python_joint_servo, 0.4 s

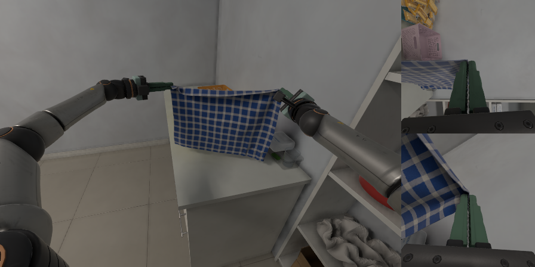R joints 92 -7 -92 35 6 -13 -151, 766 108 1122, 88 48 0, 27 -48 84, 2. L joints 90 76 -83 61 -19 42 16, 616 507 1120, 90 -43 -9, 9 -3 100, 2. Torso joints 282. Head 32 33. Camera 116 47 1322, 71 45 -54, 53 -85 0
right.servo_j([1.608, -0.122, -1.597, 0.604, 0.113, -0.224, -2.629])
right.gripper.move(0.002)
left.servo_j([1.571, 1.320, -1.447, 1.063, -0.324, 0.732, 0.282])
left.gripper.move(0.002)
torso.move(0.282)
head.move(0.560, 0.575)

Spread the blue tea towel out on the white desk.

right.servo_j([1.535, -0.026, -1.535, 0.803, -0.039, -0.325, -2.598])
right.gripper.move(0.005)
left.servo_j([1.480, 1.385, -1.428, 1.162, -0.234, 0.690, 0.191])
left.gripper.move(0.005)
head.move(0.558, 0.574)
